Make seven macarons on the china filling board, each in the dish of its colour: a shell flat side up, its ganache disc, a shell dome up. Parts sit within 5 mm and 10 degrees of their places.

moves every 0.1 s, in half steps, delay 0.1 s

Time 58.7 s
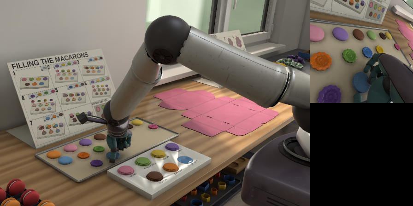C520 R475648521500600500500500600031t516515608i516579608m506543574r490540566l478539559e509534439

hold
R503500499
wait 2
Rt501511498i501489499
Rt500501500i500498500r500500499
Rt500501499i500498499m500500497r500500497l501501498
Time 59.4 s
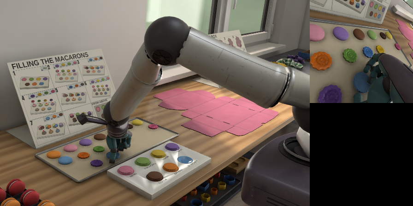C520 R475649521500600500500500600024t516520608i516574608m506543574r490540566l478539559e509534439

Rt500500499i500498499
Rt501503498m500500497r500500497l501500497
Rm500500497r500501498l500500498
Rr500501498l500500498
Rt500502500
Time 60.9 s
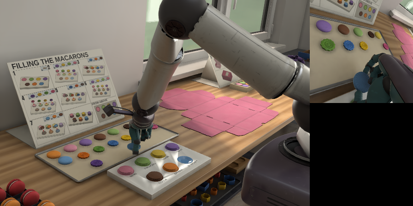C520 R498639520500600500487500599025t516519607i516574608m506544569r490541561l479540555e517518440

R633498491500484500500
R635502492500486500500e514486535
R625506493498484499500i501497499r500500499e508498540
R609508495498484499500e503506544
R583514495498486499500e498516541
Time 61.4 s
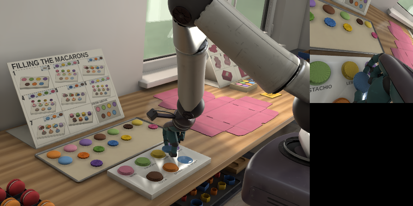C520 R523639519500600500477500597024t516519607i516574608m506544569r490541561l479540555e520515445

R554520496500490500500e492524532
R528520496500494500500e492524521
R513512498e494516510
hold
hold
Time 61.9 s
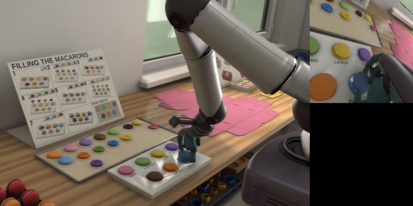C520 R534643518500600500470500595024t516519607i517574607m506544569r490541561l479540555e519519452

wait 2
R502504501
R501508503
R501512503
R499512502
R500510500
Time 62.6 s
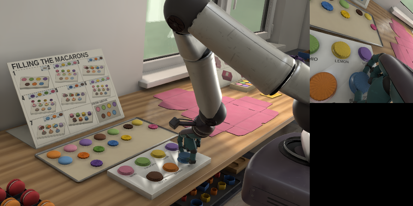C520 R534644519500600500470500595024t516519607i517574607m506544569r490541561l479540555e518520452

R500506500
hold
R503502499
hold
hold
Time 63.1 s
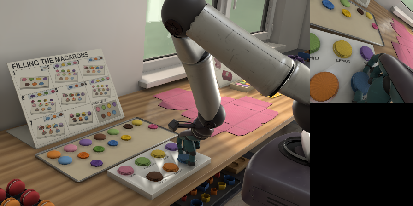C520 R534646519500600500470500595024t516519607i517574607m506544569r490541561l479540555e517522452

hold
hold
Rt500501500i500499500
Rt500499500i500501500
Rt499497501i500503500
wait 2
R502496501
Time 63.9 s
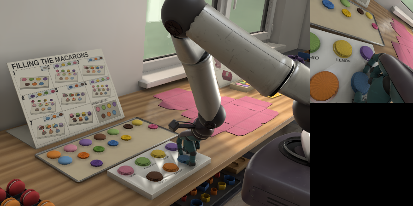C520 R534646518500600500470500595028t516517607i517577607m506544569r490541561l479540555e517522452

R501484503500498500500
R499470509t500499500
R492458528501494503500i499501500m500500502r500500502l500500502
R481454554499490502500m500500504r500499503
R469462587499486502500m500500504l500500503
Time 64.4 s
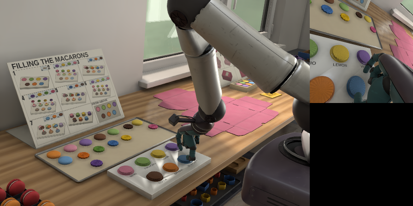C520 R533641521500600500468500595029t516516607i516577607m506543570r490541562l479540556e520517453

R459472611500486500500m500500503r500500502e554472580
R455482625500486500500r500500502e553490592
R453488629500486500500m500500501l500500501
R455492630502486501500r500500502
R457494622502486501500
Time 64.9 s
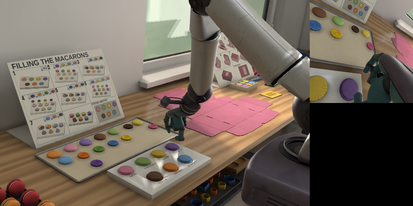C520 R523636545500600499458501591029t516516607i516578607m506543574r490540565l478540559e532512470

R465496598502488501500
R473496573502492501500
R482500552500494500500
R484502542500494500500
R485500547502496501500e601520577
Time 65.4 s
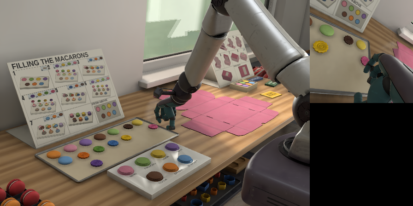C520 R517637563501600499452501587029t516516607i516578607m506543574r490540566l478540559e548513490

R481498554503494502500e612536581
R473502573501492503500e622568592
R467508590499490502500e616602593
R466520592499488502500e589620581
R471530581499488502500
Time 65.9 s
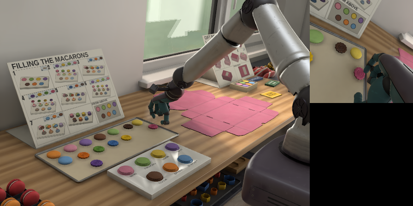C520 R510638580500600500446501584029t516516607i516578607m506543574r490540566l478540559e576529512

R483538550502488501500
R491538525502490501500
R499526506
hold
hold
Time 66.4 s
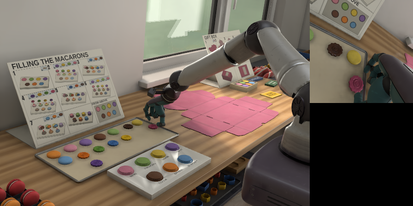C520 R508645587500600500441500581029t516516607i516578607m506543574r490540566l478540559e580542517

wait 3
R499498497
R498498496
R496498495
hold
hold
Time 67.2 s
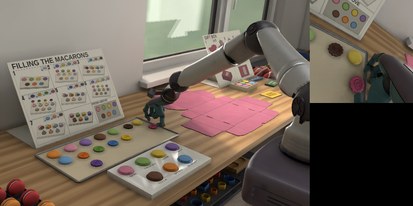C520 R508645587500600500441500581029t516516607i516578607m506543574r490540566l478540559e579542517

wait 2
R502502497
R502506497
R503510495
R500512496
R500512496
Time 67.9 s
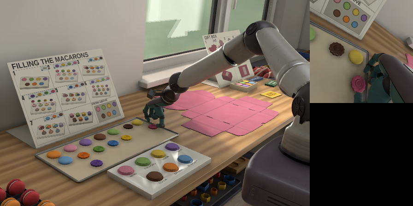C520 R508646587500600500441500581029t516516607i516578607m506543574r490540566l478540559e579542517

R501512498
R501512498
R501510498
hold
hold
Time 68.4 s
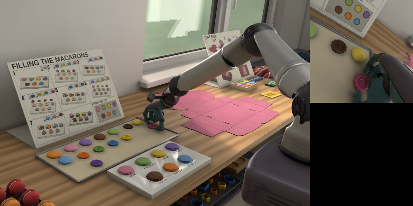C520 R508649586500600500441500581029t516516607i516578607m506543574r490540566l478540559e578544518

hold
Rt502510499i501491500
R501502498t502513499i501488500
Rt501509500i500494501
Rt500500499i500500499m500500499r500500499
Rt500503498i501497498m500500497r500500497l501500498
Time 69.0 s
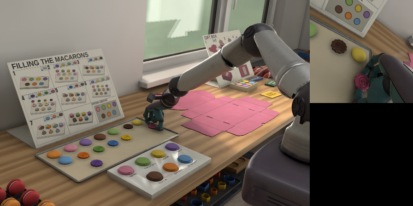C520 R508649586500600500441500581019t517523607i517571608m506543574r490540566l478540559e578544518

Rt500505497i501495497
Rm500500497r500500497l501500497
Rt501507499i501493499m500500497r500500497
Rm500500497l500500498
Rm500500497r500500497l500500498
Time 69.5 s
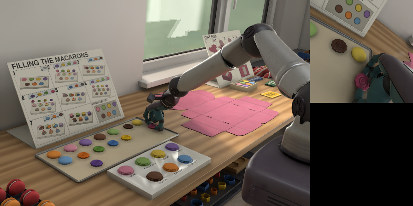C520 R508650586500600500441500581019t516523606i517571606m506543570r491540562l479540556e578544518

R501494498t501508498i501493498m500500497l500500498
R500484496m500500497r499500497l500501498
R499470490500502500500
R496454472500504500500m500501498r500501498l500501498
R489448446500504500500
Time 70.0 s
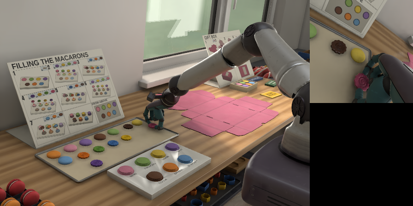C520 R508648586500600500441500581019t517524606i517571607m507544565r490540558l479541553e578542517

R479454412500506500500e436398448
R476468391500506500500m500501499r499501499l500501499
R475482381500506500500
R477488382498506499500
R475490381498506499500r500502499e329450351
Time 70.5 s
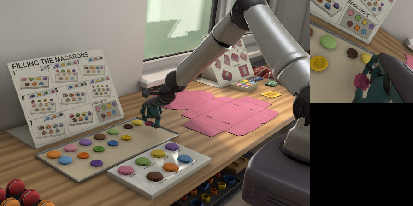C520 R503640566500600500444500583020t517524606i517571607m506545563r490541557l478542551e554519499

R475490378500508500500e346470343
R472490374e369484343
R472490374503508499500
R475494374501506498500
R473496373501506498500
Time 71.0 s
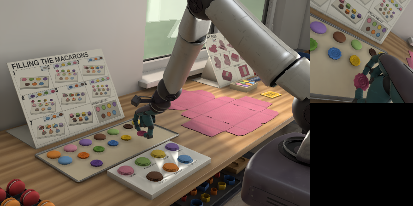C520 R497638543499600500448500585020t517524606i517571607m506545563r490543556l478542551e530515472

R476498372500506500500
R476500372500506500500
R476502372498506499500
R477502375498506499500
R478504387498506499500
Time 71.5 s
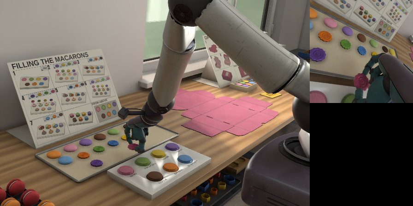C520 R491638515499600500452499588020t517524606i517571607m506545563r490543556l478542551e519515442

R482506404500506500500
R487512433
R495516459500504500500
R499512483
R500506493
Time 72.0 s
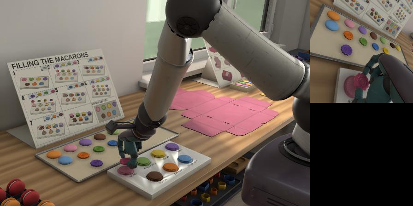C520 R488640496500600500456500590020t517524606i517571607m506545563r490543556l478542551e518517423

hold
hold
R503498499
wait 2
R503498502
R505498503
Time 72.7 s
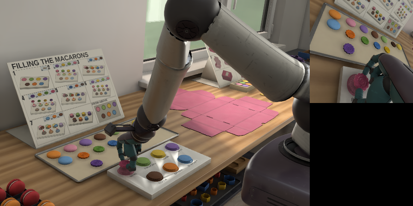C520 R487641495500600500456500590020t517524606i517571607m506545563r490543556l478542551e518518422

hold
hold
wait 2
R503502499
R503506499
R503508499
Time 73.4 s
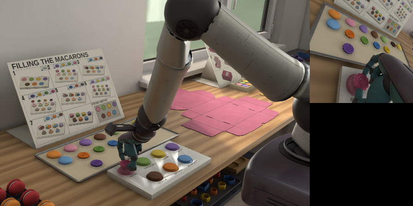C520 R488641496500600500456500590020t517524606i517571607m506545563r490543556l478542551e517518422

R502510501
R502508501
R503510499
R503508499
R503506499
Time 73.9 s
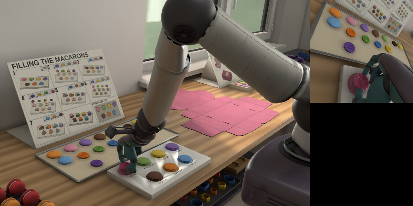C520 R488643496500600500456500590020t517524606i517571607m506545563r490543556l478542551e516521422

hold
hold
hold
Rt500505499i500496499
Rt500501500i500499500
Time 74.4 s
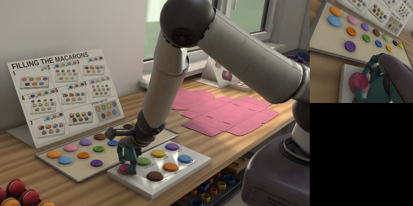C520 R488644495500600500456500590020t517524606i517571607m506545563r490543556l478542551e516521422

Rt500498500i500502500
Rt500496500i500504500
Rt498494501i500506500m500499502r500499501l500499501
R503500499t499495500i499505500m500499505r500499502l500500503
Ri499502500m500498507r500498506l500499504
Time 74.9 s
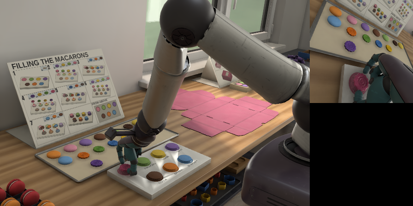C520 R488644495500600500456500590028t515518607i517577607m506544565r490542557l478541552e516521422

Rm500499507r500499504l501497504
R502494501m500500506r500497504l501498505
R501480503r500498503
R495464511500502500500r500499503
R485454528500504500500l500500502
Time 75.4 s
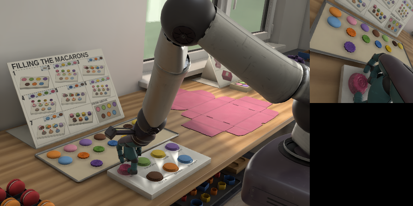C520 R487641496500600500456500590029t516517607i516577607m506544574r490539564l479539558e517519423

R469456554500506500500
R451468578500508500500r500501501
R438480596500510500500r500501501
R430490605500508500500r500501501
R428498608500508500500e496526613
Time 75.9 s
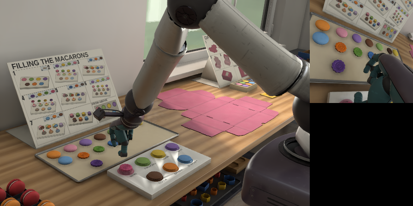C520 R478635509500600500461500592029t516517607i516577607m506544574r490540565l478539560e519514435

R430506609500508500500r500500501e495540610
R438518600502508501500e491554598
R450536580502508501500
R466546554502508501500
R483546527502506501500
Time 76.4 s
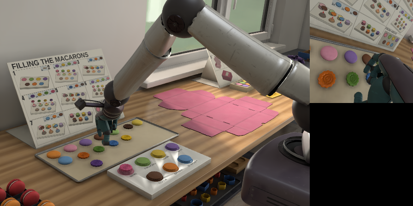C520 R464640531501600500467500594029t516517607i516577607m506544574r490540566l478539560e517526459

R494536510
R500520500499502502500
R502508501499502502500
hold
hold
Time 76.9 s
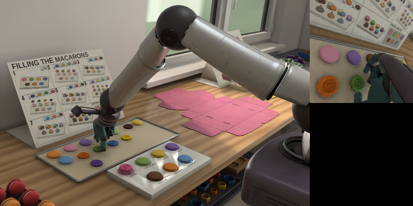C520 R463645533500600500469500595029t516517607i516577607m506544574r490540566l478539560e515531460

R503498499
R503500499
R503504499
R502508501
R502510501
R502512501
R502512501
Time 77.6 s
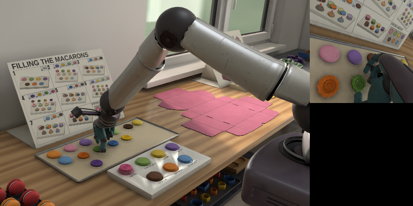C520 R462647533500600500469500595029t516517607i516577607m506544574r490540566l478539560e514532460

R502512501
R502510501
R503508499
hold
hold
